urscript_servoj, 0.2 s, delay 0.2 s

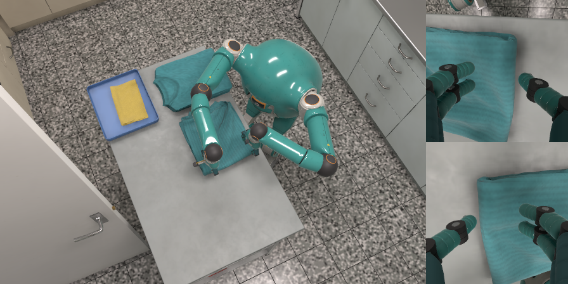R joints 137 22 -83 47 -74 107 -9, 567 29 102, -9 -17 -98, -44 -88 19, 49, tips 0 -33 145, 12 33 147, -12 33 147. L joints 124 73 -65 124 118 -88 -35, 383 111 102, -8 -17 -98, 44 88 -19, 51, tips 0 34 146, 12 -33 146, -12 -34 146. Torso joints 343. Base. Camera 1044 454 1794, -31 -26 -92, -63 77 -1
servoj([2.3967, 0.3813, -1.4474, 0.8181, -1.2947, 1.8747, -0.1525]) # right
rq_move(156) # right
set_thumb([0.000, -0.033, 0.145]) # right
set_index([0.012, 0.033, 0.147]) # right
set_middle([-0.012, 0.033, 0.147]) # right
servoj([2.1693, 1.2762, -1.1385, 2.1605, 2.0669, -1.5392, -0.6031]) # left
rq_move(153) # left
set_thumb([0.000, 0.034, 0.146]) # left
set_index([0.012, -0.033, 0.146]) # left
set_middle([-0.012, -0.034, 0.146]) # left
set_torso([0.343])
set_base([0.000, 0.000, 0.0000])

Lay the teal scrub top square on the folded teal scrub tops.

servoj([2.4076, 0.2203, -1.4740, 0.5404, -1.3249, 1.8999, -0.2785]) # right
rq_move(154) # right
set_thumb([0.000, -0.034, 0.146]) # right
set_middle([-0.012, 0.033, 0.146]) # right
servoj([2.1392, 1.3370, -1.1538, 2.1414, 2.0687, -1.5294, -0.6940]) # left
rq_move(154) # left
set_middle([-0.012, -0.033, 0.146]) # left
set_torso([0.345])
